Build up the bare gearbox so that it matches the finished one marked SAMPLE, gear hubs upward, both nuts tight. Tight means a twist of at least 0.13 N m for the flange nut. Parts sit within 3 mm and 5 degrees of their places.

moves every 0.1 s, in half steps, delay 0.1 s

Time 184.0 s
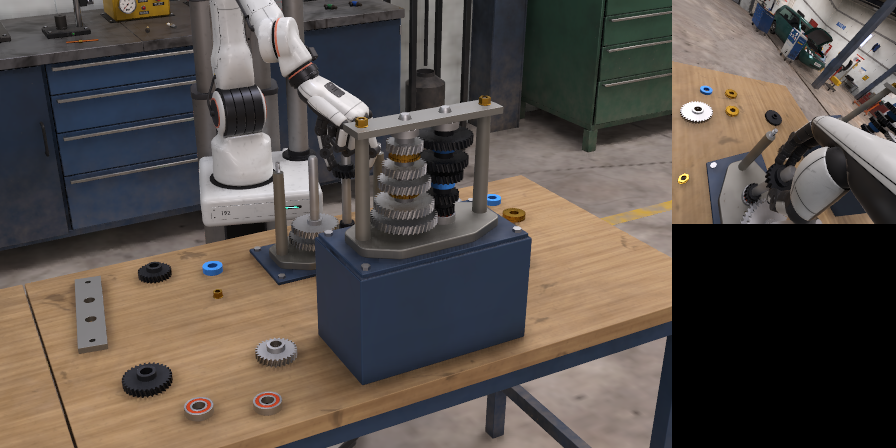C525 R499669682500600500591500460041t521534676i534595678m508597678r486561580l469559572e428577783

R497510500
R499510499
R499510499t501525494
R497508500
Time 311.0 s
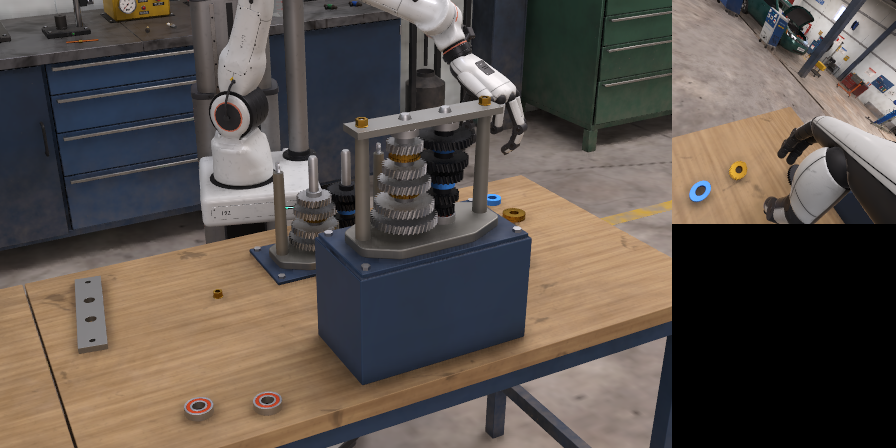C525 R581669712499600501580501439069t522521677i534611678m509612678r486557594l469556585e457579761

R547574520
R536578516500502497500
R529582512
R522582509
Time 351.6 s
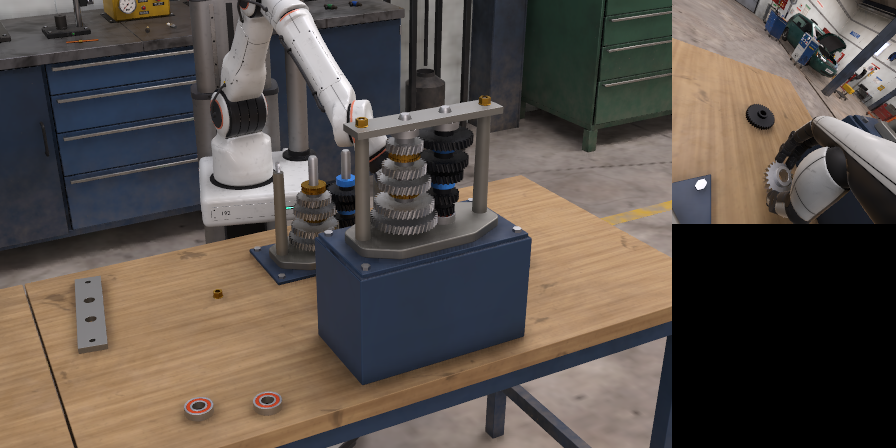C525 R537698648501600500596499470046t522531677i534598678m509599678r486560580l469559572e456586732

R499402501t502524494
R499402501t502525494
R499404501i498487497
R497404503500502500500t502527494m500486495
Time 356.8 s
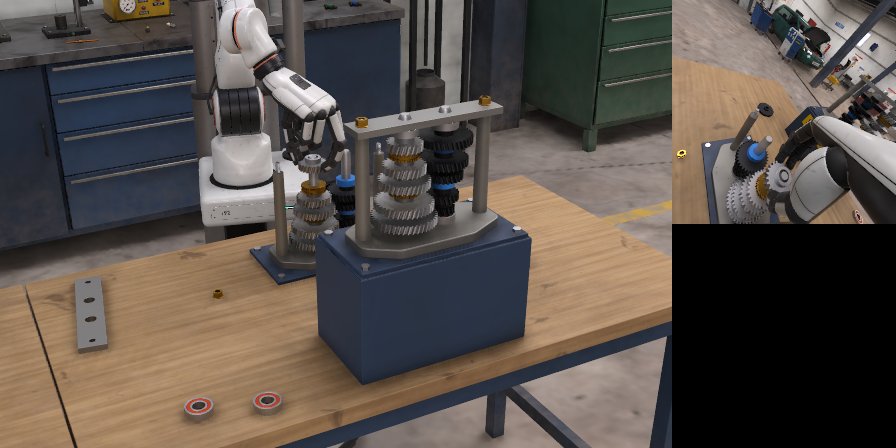C525 R483662674500600500591500459046t522531677i534597678m509599678r486561580l469559572e431577782

R499510501
R499508501
R499508501
R499508501
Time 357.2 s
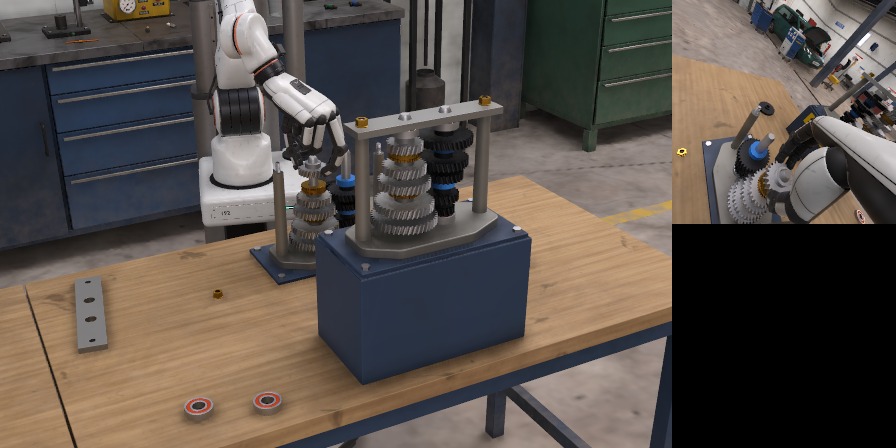C525 R483664674500600500591500459046t522531677i534597678m509599678r486561580l469559572e431577782

R499508501
R499508501
R499510501
R499510501
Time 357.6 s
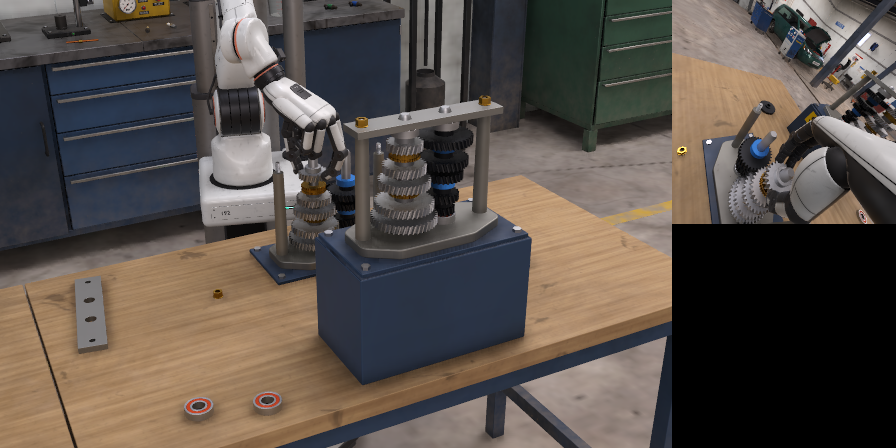C525 R483667674500600500591500459046t522531677i534597678m509599678r486561580l469559572e432576781

R500510500
R500508500
R499508501
R499504501
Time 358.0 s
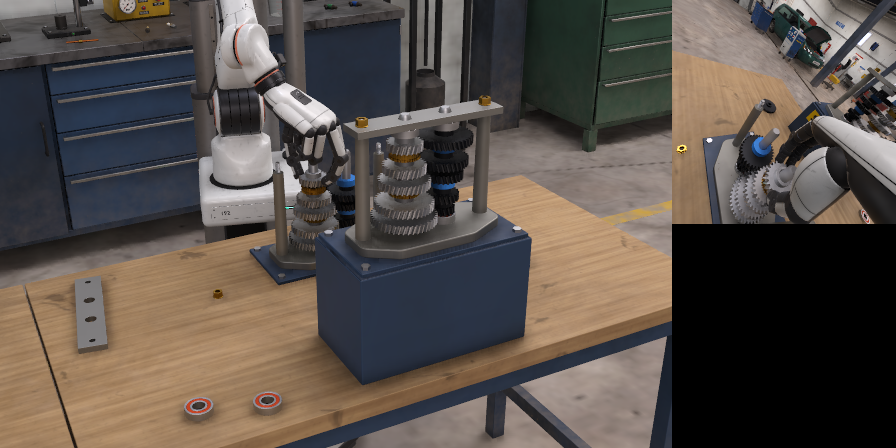C525 R483669673500600500591500459046t522531677i534597678m509599678r486561580l469559572e432576780

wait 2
R499498501t502523495i498489497m500488496
Rt501510498i499495499m500495498
Rt500499500i500501500m500501500
Rt500499500
Rt500499500i500502500m500502500
Rt500499500i500502500m500502500
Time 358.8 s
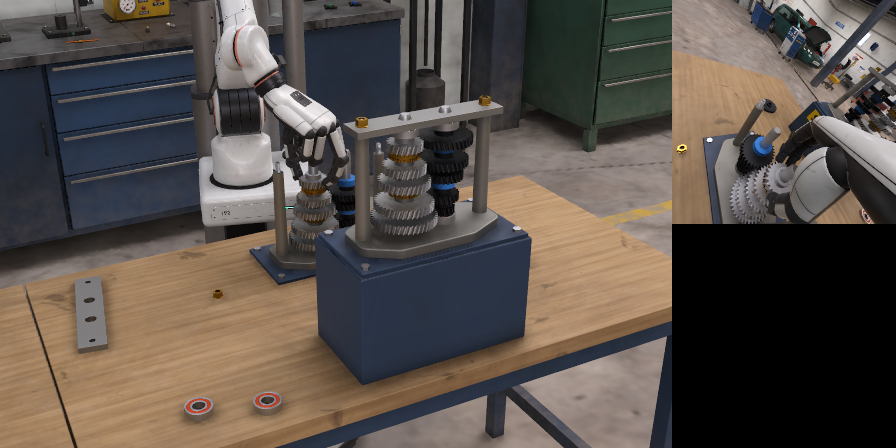C525 R483670674500600500591500459051t522528677i534599678m509601678r486561580l469559572e432576780

Rt500496500i500505500m500505500r500500501l500500501
Rt500491500i500511500m500509500r500497504l500500504
Rt500493500i500510500m500508500r500497509l500499505
Rt500497500r500500506l501498505
Rr500499503l500498504
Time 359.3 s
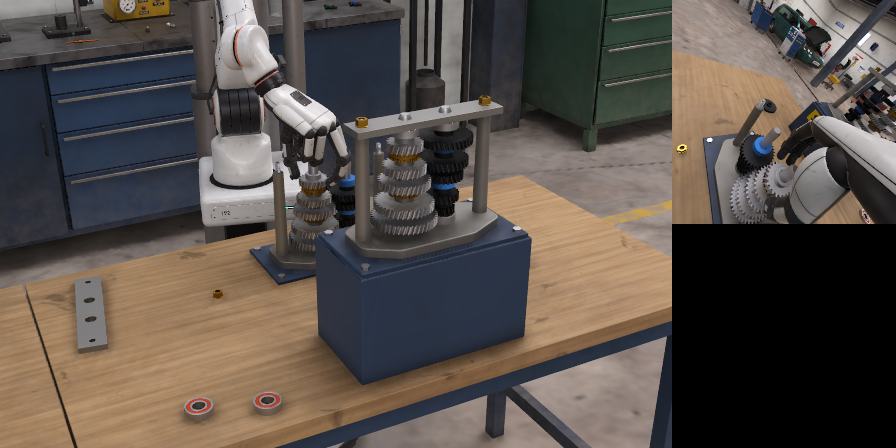C525 R483670674500600500591500459068t522521677i534610678m509610678r486558585l469559576e432576780

Rr500500503l501497505
Rl501498504
Rr500500503l501499504
Rr500500503
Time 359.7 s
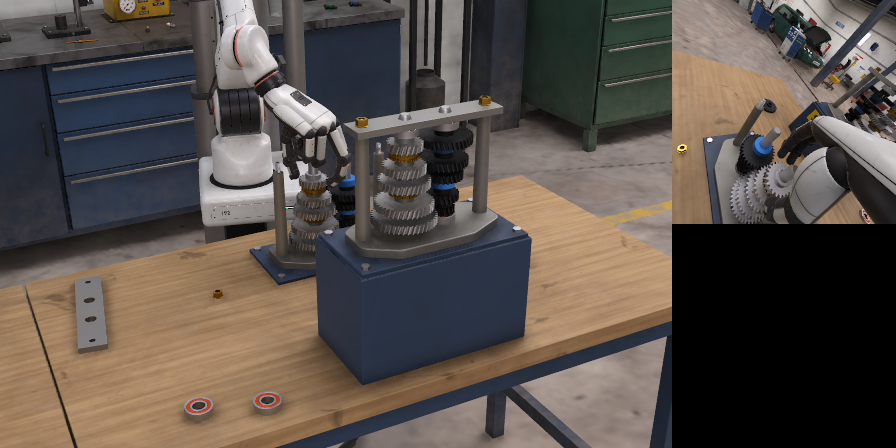C525 R483670674500600500591500459069t521521677i534611678m509611678r486558590l470555582e432576780

R499486499r500500503
R499470499r500499502
R497450500
R499436501
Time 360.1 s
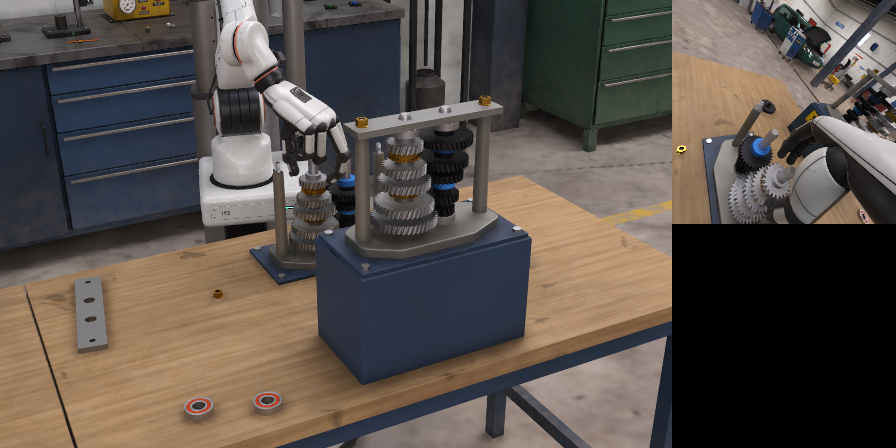C525 R483667673500600500591500459069t522521677i534611678m509611678r486557593l470555584e432576781

R500426500
R500426500
R499450501
R499480501
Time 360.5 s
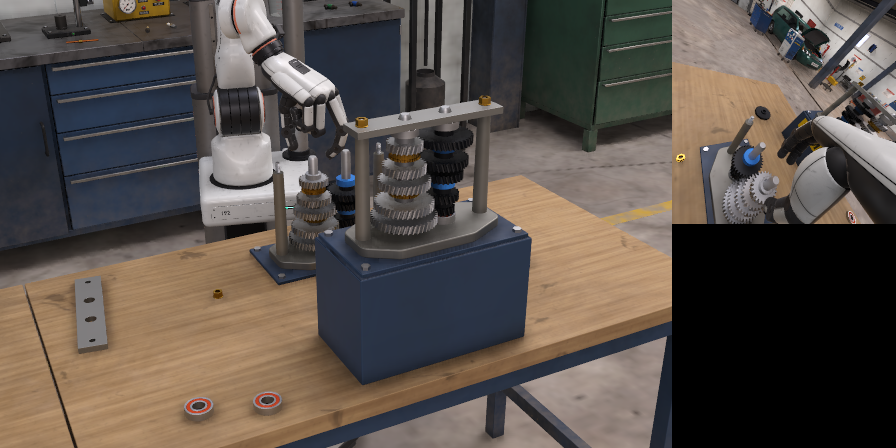C525 R483652673501600499591499459069t522521677i534611678m509612678r486557594l470555584e431577784

hold
hold
R524498500t500499500i500501500m500501500
R551494500500504500500t500494500i500507500m500507500
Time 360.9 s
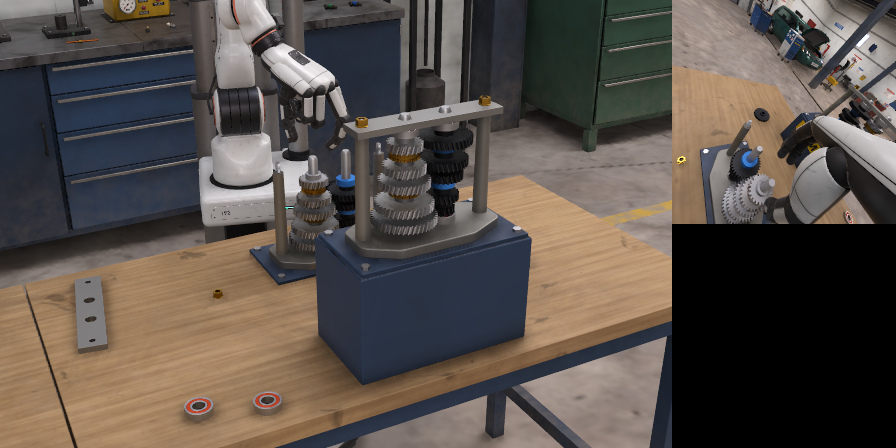C525 R483649674500600500591500459069t522521677i534612678m509612678r486557594l470555584e431577784

R571492501500508500500t500488500i500512500m500513500
R579490501499508499500t500484500i500516500m500516500
R588490500499510499500t500484500i500515500m500515500
R588492500499512499500
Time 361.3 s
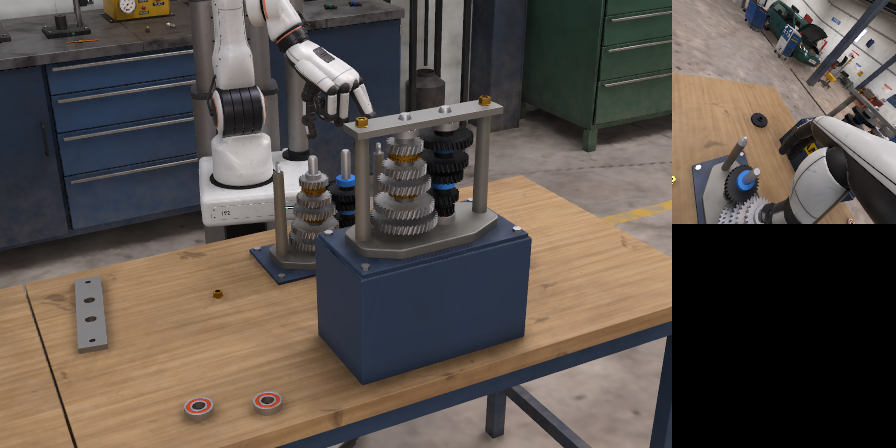C525 R497648673500600500589500455094t521509677i534624678m509625679r486557594l470555584e430576781

R589494499497512497500
R591496497498512496500
R589500496498514496500
R588506495498514496500
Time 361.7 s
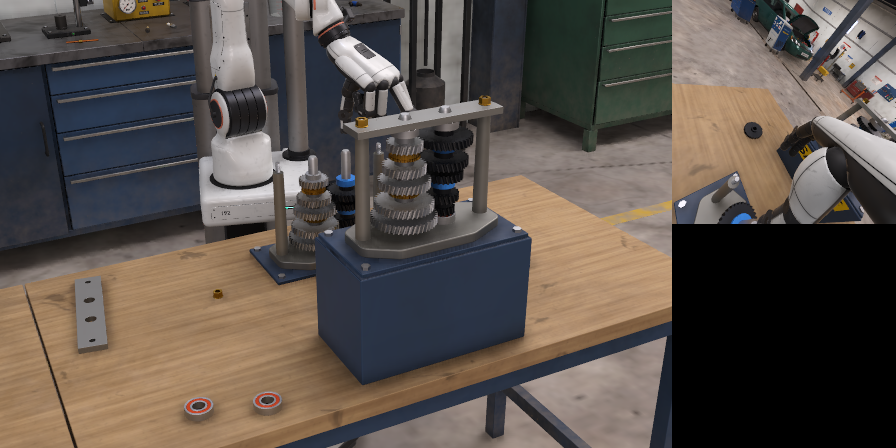C525 R517647673499600500585501447114t521499677i534633678m509634678r486557594l470555584e431576773

R588512495498514496500
R588516495499516499500
R586520493499514499500
R583522491498514496500
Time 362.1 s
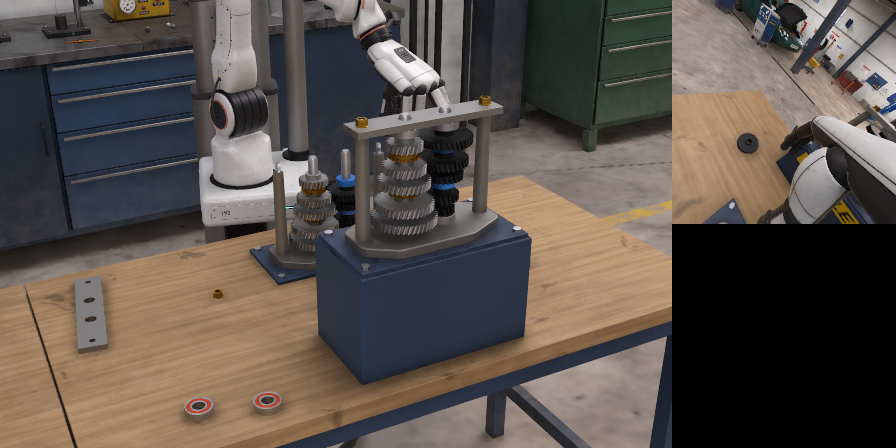C525 R536649672499600501578501438114t521499677i534633678m509634678r486557594l470555584e438576764

R583524491498514496500
R583526491497514497500
R584526489497514497500
R583528488497512497500
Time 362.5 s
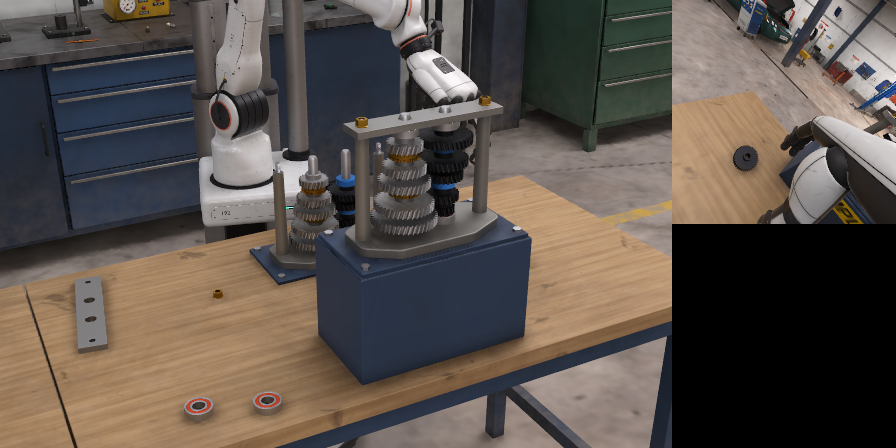C525 R555655669499600501571501430114t521499677i534633678m509634678r486557594l470555584e450578755

R579536487497512497500
R574548485500512497500
R561562485500510497500
R547572483497506497500
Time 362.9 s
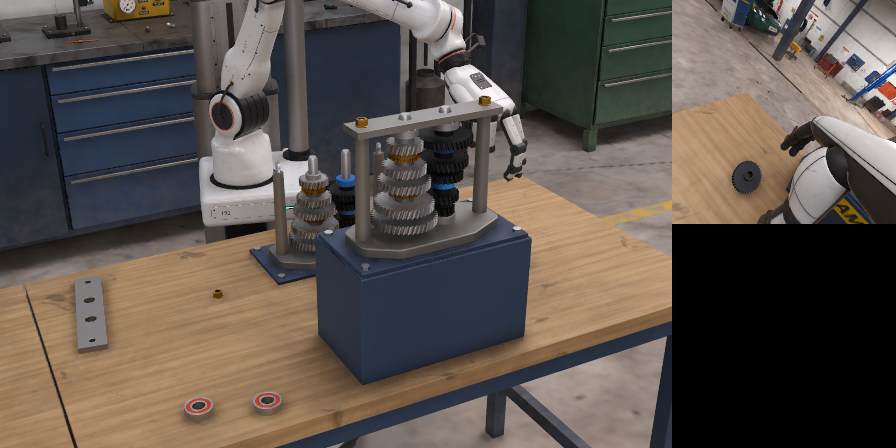C525 R572663667499600501564501423114t521499677i534633678m509634678r486557594l470555584e464584747

R530580484497504497500
R519586487
R512588489
R508588491
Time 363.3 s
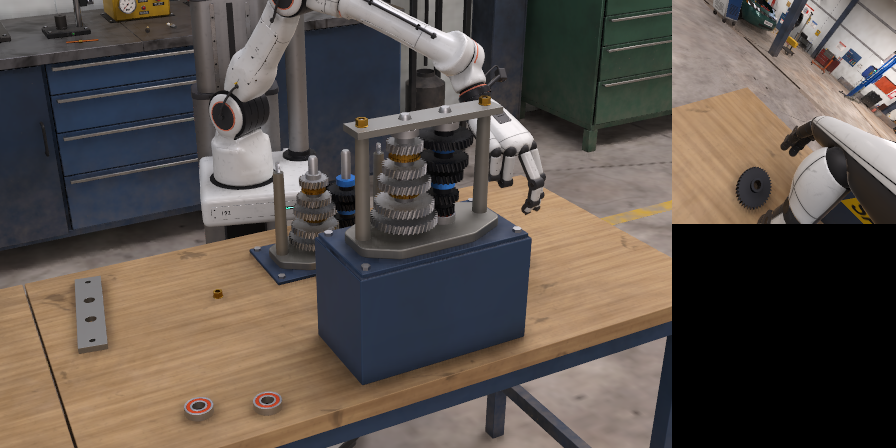C525 R581680663499600501561501421114t521499677i534634678m509634678r486557594l470555584e474590742

R504582493
R501574496
R499564499
R497552500
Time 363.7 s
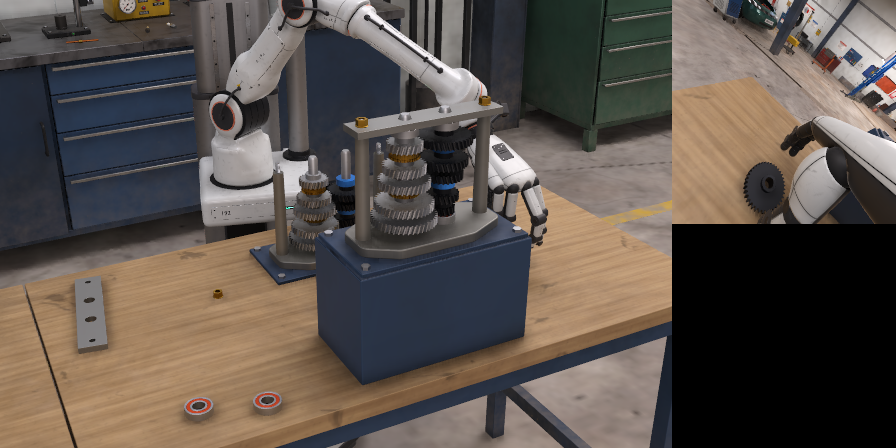C525 R582698661500600500562501421114t521499677i534634678m509634678r486557594l470555584e479594738

R497536500
R497524500
R499512499
hold
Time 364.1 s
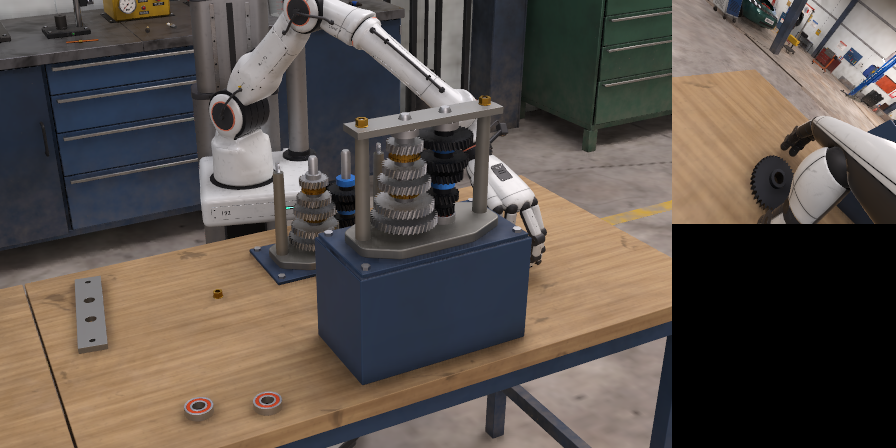C525 R582708661500600500562500421114t521499677i534634678m509634678r486557594l470555584e482597736

hold
R497496503
hold
R497502500
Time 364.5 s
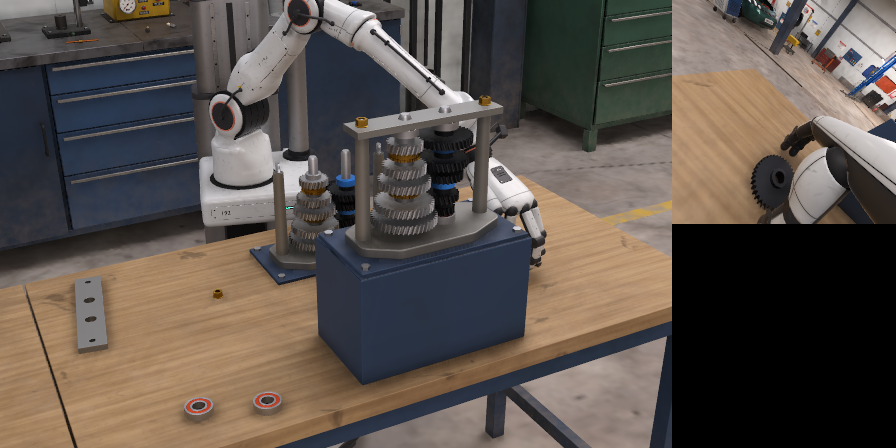C525 R582708661500600500561500421114t521499677i534634678m509634678r486557594l470555584e482597736

R497506500
R496510502
R497508503
R499508501
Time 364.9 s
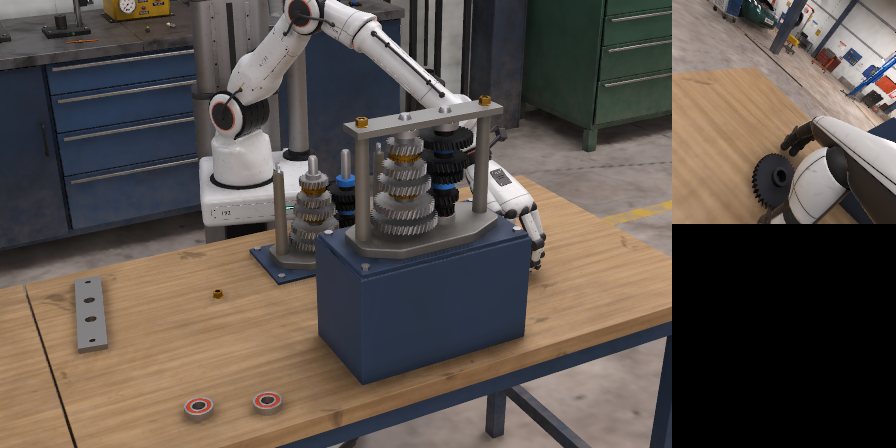C525 R582710661500600500561500421114t521499677i534634678m509634678r486557594l470555584e482597736

R499506501
R497504500
R497502500
hold
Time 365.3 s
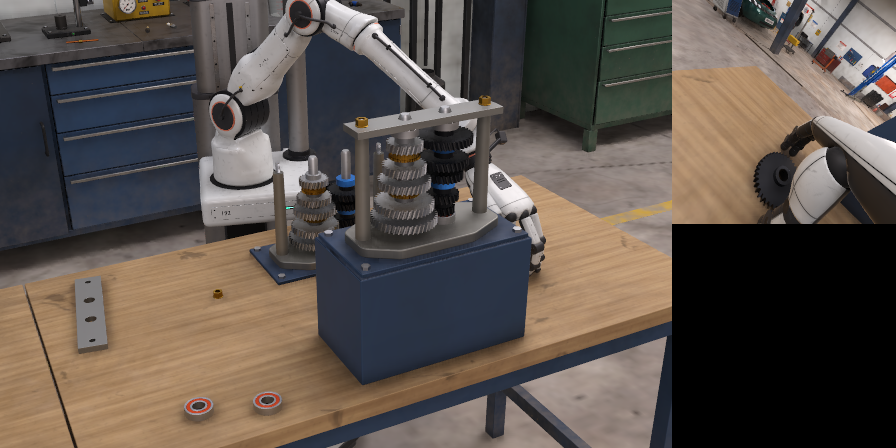C525 R582712661500600500562500421114t521499677i534634678m509634678r486557594l470555584e483598735

R497502503
R497502503
hold
R499502501m500500499
